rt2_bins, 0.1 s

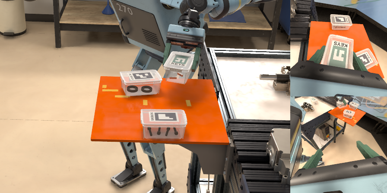R 341 -34 1204, 15 80 -58, 96 1 26, 110. L 476 571 1097, 66 36 -66, 48 -88 1, 77. Camera 1505 1403 1724, -63 -60 -49, -70 71 4

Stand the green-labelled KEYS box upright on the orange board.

0 128 128 128 128 128 128 0 121 130 119 128 128 139 94
